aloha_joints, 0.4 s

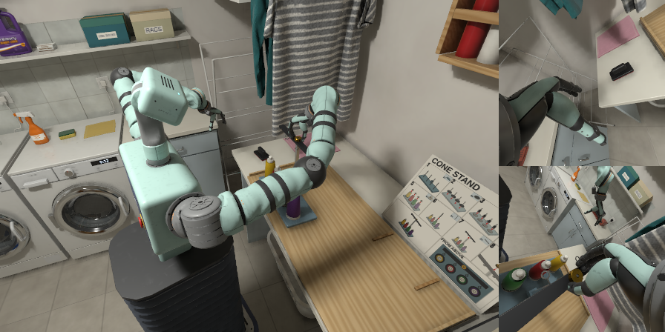R joints 93 26 -48 55 143 -109 -18, 532 15 318, 0 1 -100, -23 97 1, 33, tips 12 17 105, 20 62 106, 5 62 105. L joints 28 127 -37 129 88 -47 79, 382 443 227, 0 0 -100, -94 -34 1, 81, tips 13 10 103, 18 -89 104, 3 -90 105. Torso joints 299. Base. Camera -52 -673 861, 38 70 -60, 86 -51 -6
[0.485, 2.212, -0.645, 2.243, 1.538, -0.814, 1.375, 1.00, 0.013, 0.010, 0.103, 0.018, -0.089, 0.104, 0.003, -0.090, 0.105, 1.629, 0.460, -0.838, 0.957, 2.488, -1.897, -0.309, 0.41, 0.012, 0.017, 0.105, 0.020, 0.062, 0.106, 0.005, 0.062, 0.105, 0.299, 0.000, 0.000, 0.000]

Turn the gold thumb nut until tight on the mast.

[0.485, 2.211, -0.645, 2.243, 1.539, -0.814, 1.374, 1.00, 0.013, 0.010, 0.103, 0.018, -0.089, 0.104, 0.003, -0.089, 0.105, 1.629, 0.460, -0.838, 0.957, 2.488, -1.896, -0.309, 0.24, 0.012, 0.024, 0.105, 0.020, 0.052, 0.106, 0.005, 0.055, 0.105, 0.299, 0.000, 0.000, -0.001]
